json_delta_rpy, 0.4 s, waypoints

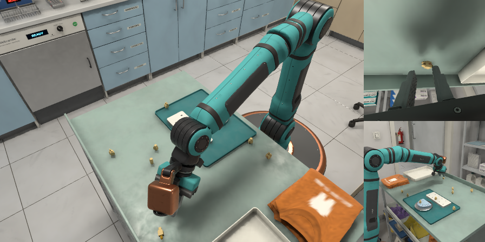R 829 41 60, 54 17 -83, -29 96 0, 28. Camera 1004 286 732, -47 -50 -72, -72 69 -1

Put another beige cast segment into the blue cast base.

{"arm": {"position": {"x": 20.4, "y": 3.4, "z": 0.7}, "rotation": {"roll": 3.9, "pitch": -12.2, "yaw": 25.7}}}
